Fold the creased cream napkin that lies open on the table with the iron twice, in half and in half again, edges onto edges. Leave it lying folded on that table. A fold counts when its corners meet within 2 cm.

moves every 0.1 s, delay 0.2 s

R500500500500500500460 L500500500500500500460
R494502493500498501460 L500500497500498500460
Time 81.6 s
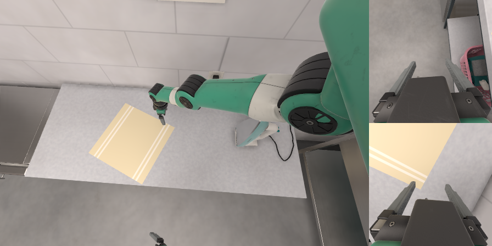C569 R473709339500600500506500600080e509605314 L465708187452588503506500600080e551630181 E414569

R485505481500495503460 L500500492500495500460
R476508466500491506460e502515477 L499500486499491500460
R470509455499488508473e505519470 L499500482499488500466
R469509447499486509500 L499500480499487500500
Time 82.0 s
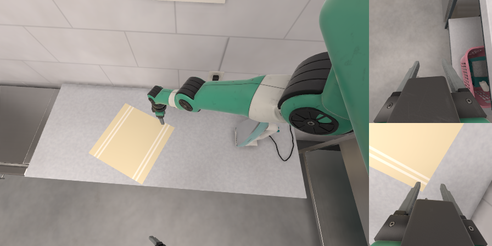C569 R470710335497600500503500600046e509606312 L465708185452588501503500600053e551630181 E414569

R469508442498485510500 L500500479499486500500
R473508439498485510500 L500499478499485501500
R477506438497485510500 L500499478499485501500
R481505437497485510500 L500498478499486502500
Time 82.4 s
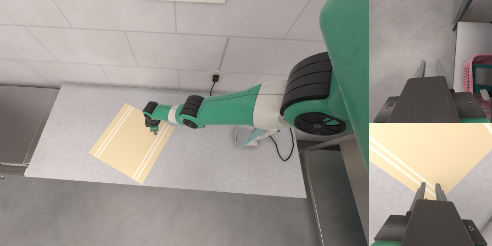C569 R461713319489599498488501599026e510613301 L465708179452588494488501599026e551630181 E414569

R484504436497485510500 L500498478499486502500
R489503434496485510500 L501497478499485502500
R493501433496485510500 L501497478499485502500
R499499433495485509500 L501496478499485503500
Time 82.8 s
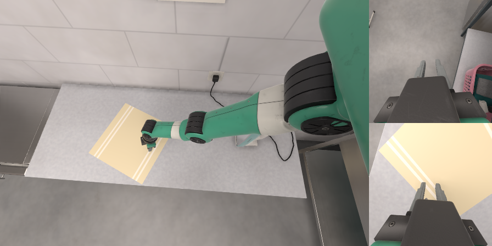C569 R453715293477597491467501595026e514618290 L465708170453586483468502595026e551630182 E414569

R502498433495485509500 L501496477499486503500
R507497433494485509500 L502496477499486503500
R511496434494484509500 L502496478499486504500
R516494435493484509500 L502495478499485504500
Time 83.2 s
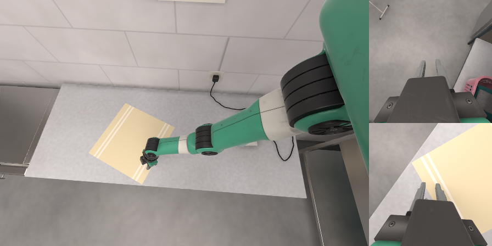C569 R452715272470594483452501588026e521622282 L466707163454585474453501588026e550630182 E414569

R520492436493485508500 L502495478498485504500
R524490437493485508500 L502494478498486504500
R528489439493485507500 L503494478498486505500
R533488442492484507500 L504494478498486506500
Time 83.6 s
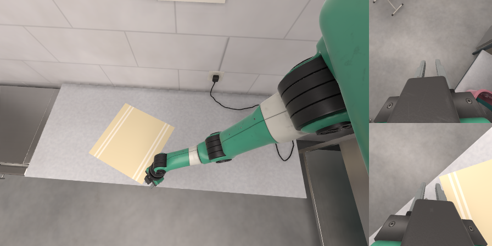C569 R459713246464588469435500576026e530626277 L466705154456582464436500577026e550630182 E414569

R536487444491484507500 L504493478498486506500
R540485447491484507500 L504493479498486506500
R543483449491485506500 L503492479498486506500
R546482453491485506500 L504492479498486507500
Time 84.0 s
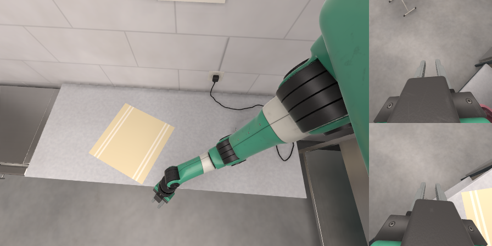C569 R469709228464582456423500564026e541629275 L468703147457579456425497567026e550630182 E414569

R548481456491484505500 L504491479498486507500
R547481462491485504500 L504492480498487507500
R542482469492487503500 L503492483498489506500
R531487480494491502500 L502495488499493504500
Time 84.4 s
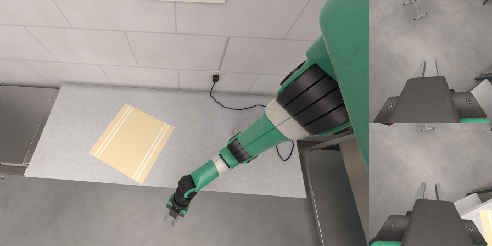C569 R485703211467575442413500549026e550630278 L469700140459574447415492553026e549630182 E414569

R517493490496495501500 L501497494
L500499498500499501500
hold
hold
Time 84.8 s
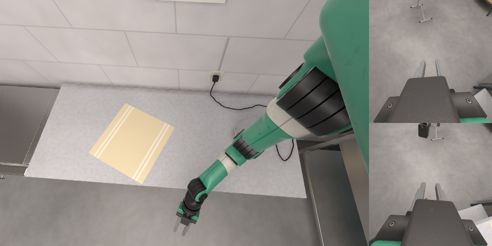C569 R497698202473569433407500537026e555630281 L470698135461571441411487544026e549630182 E414569

hold
B500500498
B501501494
B503503487
B505505480
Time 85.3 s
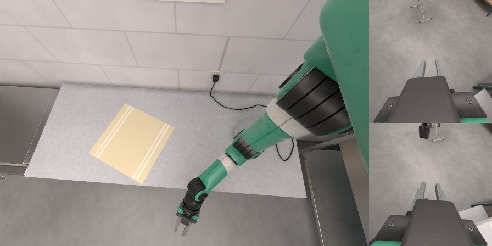C569 R497698202473569432407500537026e555630281 L470698135461571441411487544026e549630182 E414569

B506506473
B507508467
B508509460
B509510454
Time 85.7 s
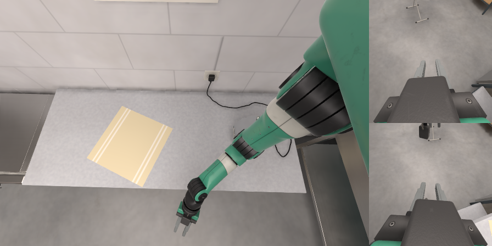C570 R494698201473569432407500538026e553631279 L466698133461571441411487544026e545631179 E414569

B511511449
B512512444
B513513439
B514514434
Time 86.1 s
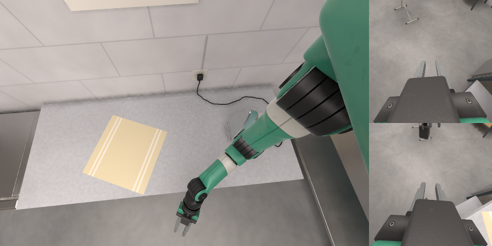C569 R492697206471569433408500540026e552629283 L462696140459571442412487546026e543629184 E414569

L500500500500500500500 B515515430
B516516426
B517517423
B517517420
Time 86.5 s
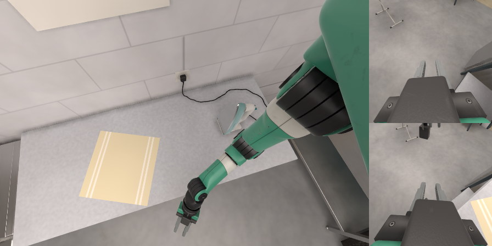C569 R494695205471569433408500540026e554627283 L465694139459571442412487546026e545627183 E414569

B518518418
B518518416
B519518415
B519518414
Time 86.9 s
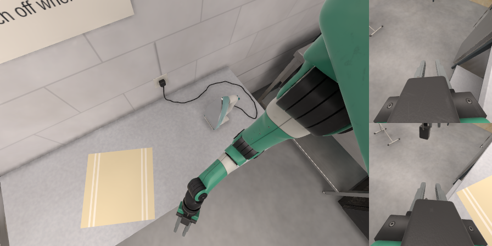C569 R494700200473569433408500538026e553633277 L466700133461571441411487544026e543633178 E414569

B519518414
B519518414
B518518415
B518518417
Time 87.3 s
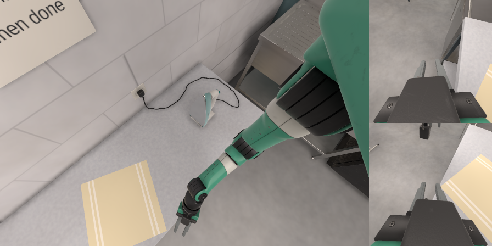C569 R488696205470569434409500542026e550629280 L457696139458571443413487548026e539629181 E414569

B518518419
B517517421
B516516424
B516515427
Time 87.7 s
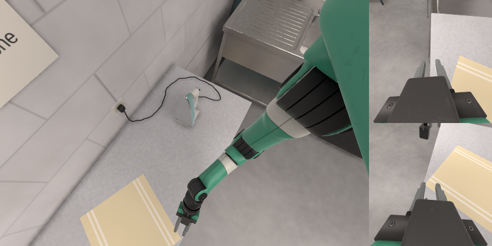C569 R495696204471569433409500541026e556628280 L465696137459571442413487547026e546628181 E414569

B515515431
B514514436
B512513441
B511512445
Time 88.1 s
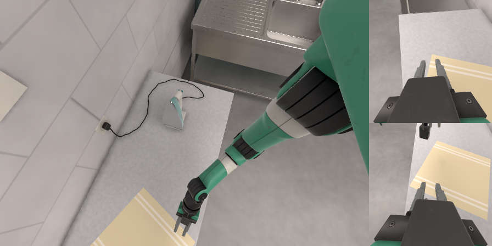C569 R493696205471569433409500540026e554629282 L463696139459571442412487547026e544629183 E414569

B510511451
B510510457
B508508463
B506507469
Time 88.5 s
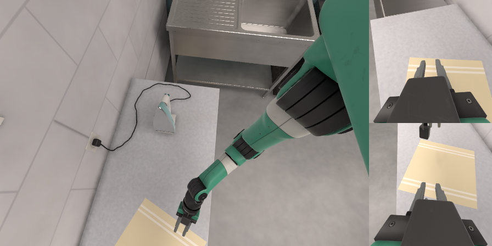C568 R497697203472569433408500538026e556629281 L469697136461571441411487544026e547629182 E414569

B505505475
B504504482
B502502489
hold
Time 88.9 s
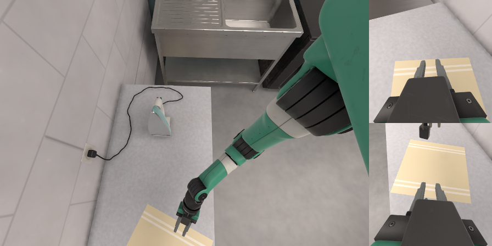C569 R497698203471569433408500540026e558631281 L468698137459571442412487546026e548631181 E414569

hold
hold
hold
hold
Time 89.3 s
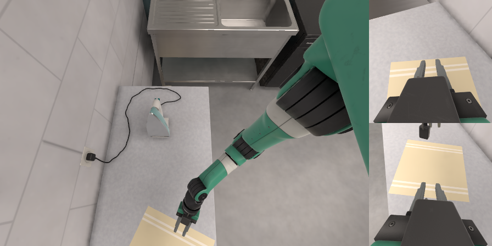C569 R498698203472569433408500539026e558631281 L469698136460571442412487546026e549631181 E414569

E504500
E517500
E537500
E560500
E584500
E607500
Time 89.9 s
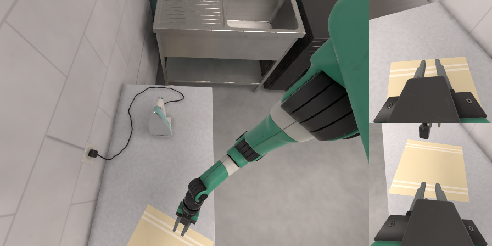C569 R496698204469569434409500543026e559631279 L466698138458571443414487549026e547631180 E417569

E627500
E645500
E660500
E672499
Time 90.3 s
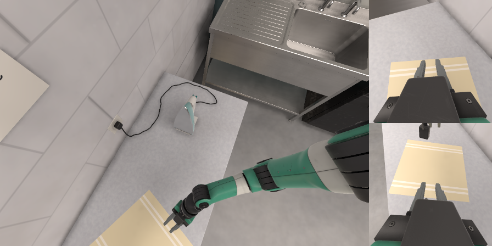C569 R487692209449569448429500571026e571625258 L435692158441571461435487575026e527625169 E441569

E680499
E685500
E685500
E682500
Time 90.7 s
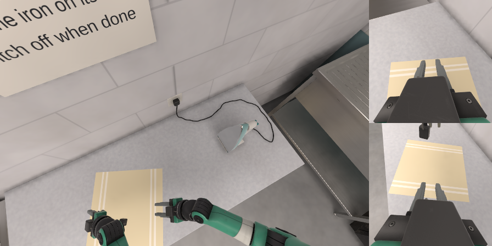C569 R470697226428569493490500600026e567630211 L398697219430571508498487599026e476630170 E482569

E674500
E663500
E649500
E631500
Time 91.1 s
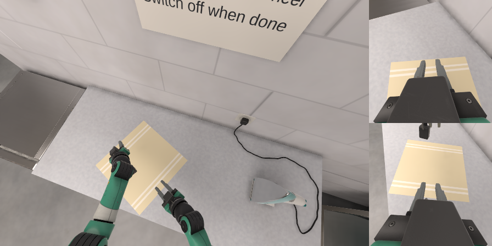C568 R471698252444569547564500577026e528631173 L415698299456571555569487571026e435631209 E527569

E611499
E589499
E565500
E539500
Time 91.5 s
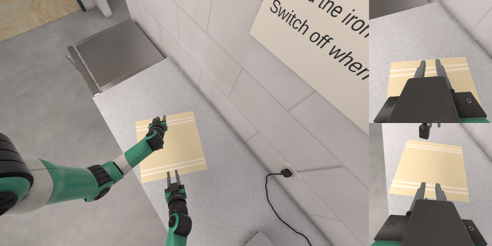C569 R482699263483569571597500523026e479632165 L466699333498571571598487515026e427632250 E562569

hold
hold
hold
hold
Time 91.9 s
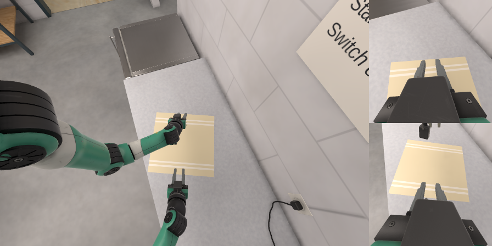C569 R494695265503569573600500496026e466627171 L497695337517571569599487489026e438627267 E574568

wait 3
R500504500e500504500 L500504500e500504500
R500511500e500511500 L500511500e500511500
R500521500e500519501 L500521500e501519500
R500527500e501524501 L500527500e501524501
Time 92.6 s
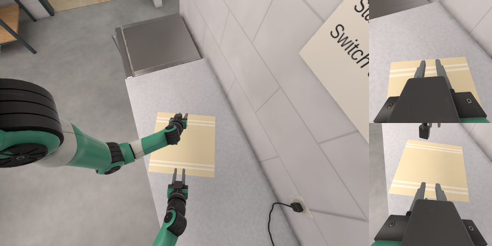C569 R495695265504569573600500495026e465628171 L499695337518571568598487487026e439628267 E575568

R500530500e501526502 L500530500e502526501
R500528500e501526501 L500528500e501526500
R500522500e499525499 L500522500e499525499
R500513500e499519497 L500513500e498519499
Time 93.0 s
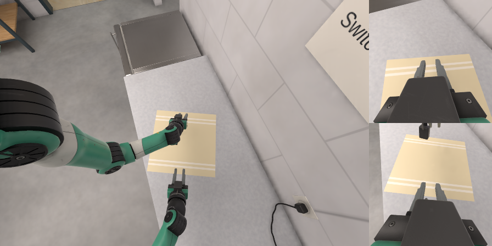C569 R495702264504569573600500494026e465633171 L499702337518571568598487487026e440633267 E575568

hold
R500501500
hold
hold
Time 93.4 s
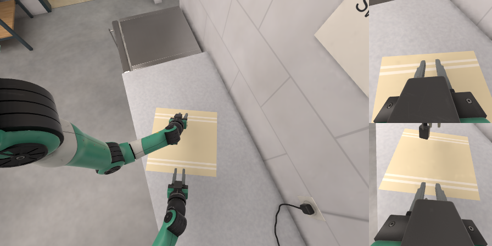C569 R495700264502569573600500497026e468633170 L498700337517571569599487489026e439633266 E575568

hold
R504511516500501500500 L508511511501499504500
R507521530500502500500 L515522520502497508500
R508526533500502500500 L516527523503496510500
R505525522 L509525516502497509500
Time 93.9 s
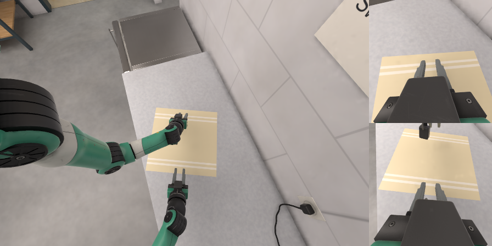C569 R496701265502569573600500496026e468633172 L498701337516571569599488490026e441633267 E575568

R501522508 L501521507501498506500
R500517502 L500516502
R500510500 L500510500
R500506499499501500491 L500506499499500500491
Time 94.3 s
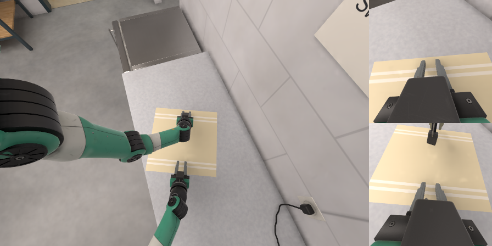C569 R497710275504568573600500494026e475631185 L502710344505570572600499493026e457630276 E575568

R500503500 L499503500
R500503500500500500490 L499503500499500500490
R499503499500500500491
R499504499500500500492 L499504499
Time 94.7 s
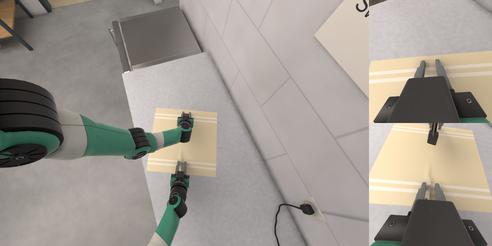C569 R498713275505569573600500494017e476630188 L502713344505570571600500494026e460629277 E575568

R498504498499500500495 L499505499
R498505498 L498505499500500500492
L498505499499500500492
R498503498 L497504498499500500495
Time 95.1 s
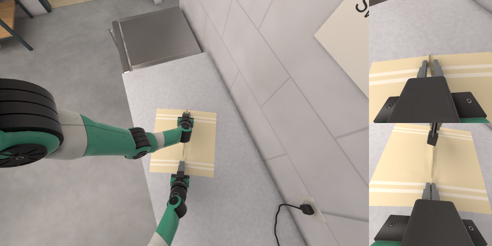C569 R498713275505568573600500494001e476630188 L503713345505570572600500494016e461629278 E575568

R498495498499500500500 L497495497499500497500
R498483499500500498500 L497484497499500493500
R501467500501500497500 L500467498499500488500
R506454500503500496500 L505454499500500484500
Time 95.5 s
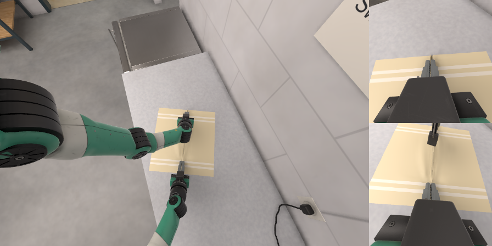C568 R498713275505568573600500494001e475631187 L503713345505569572600499494001e460630277 E575568

R513446499503500495500 L511446498501500482500
R519442498504500494500 L517442498501500480500
R527441498504500493500 L525441498501500479500
R533442497505500493500 L532442498501500479500
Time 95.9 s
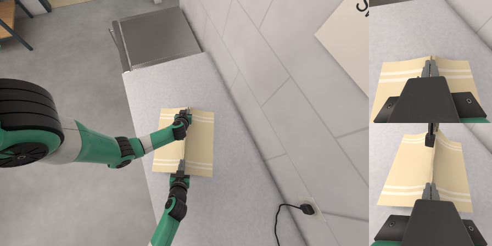C569 R499698275507566574600496494001e471632178 L504698344517568571598482494001e446633270 E575568

R536447497505500493500 L535446497501500480500
R536452497506500493500 L536452497501500480500
R530461498506500493500 L530461498500500482500
R523471498505500493500 L523471498500499484500
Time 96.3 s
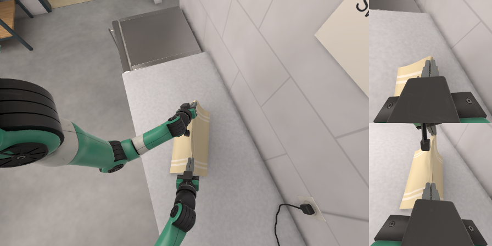C569 R510678274512562578599488494001e470633174 L514678343533561572591458494001e442633267 E575568

R513483499 L513483499500499489500
hold
L501498500
hold
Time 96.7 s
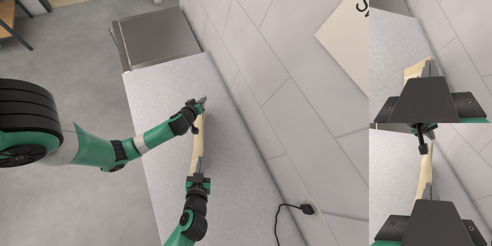C569 R518667273516556581598481493001e471633175 L522667342543553573581442494001e443633268 E575568

L500500500
hold
hold
hold
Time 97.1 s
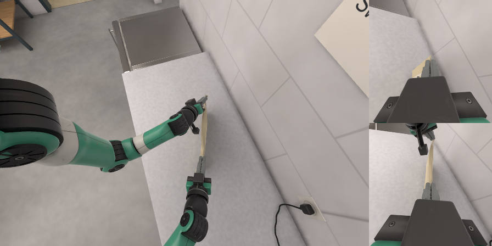C569 R519666273517555582598480493001e471633175 L523666342544552573580440494001e442633268 E575568

R506500506500495495500 L497500507499497498500
R513501514499491489500 L495501515498493495500
R521500523498487486500 L493500524497490494500
R525500528498487487500 L492500528497488494500
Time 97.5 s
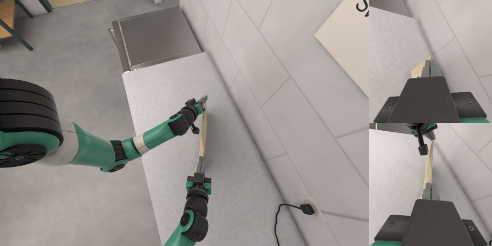C569 R519666274517555582598479494001e472633175 L523666343544552573579439495001e443633268 E575568

R528500531498486488500 L490500529497487494500
R529500533498487490500 L490501528498487495500
R529500533498487491500 L490500527499487495500
R527500534498488493500 L491500526499488496500
